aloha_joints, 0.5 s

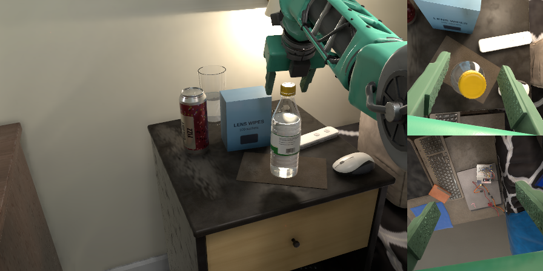R joints -24 -28 92 54 106 164 130, 399 -60 945, 0 0 -100, 0 -100 0, 104. L joints -14 52 1 46 158 80 157, 758 46 865, 50 -13 -86, -25 -97 0, 64. Torso joints 400. Camera 75 431 1188, 84 -24 -49, -31 -95 -6
[-0.245, 0.905, 0.017, 0.796, 2.751, 1.389, 2.743, 0.61, -0.414, -0.488, 1.613, 0.935, 1.848, 2.859, 2.262, 1.00, 0.400]

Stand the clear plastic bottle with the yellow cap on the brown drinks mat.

[-0.245, 0.778, 0.121, 0.973, 2.676, 1.585, 2.670, 1.00, -0.414, -0.488, 1.613, 0.935, 1.848, 2.859, 2.262, 1.00, 0.400]
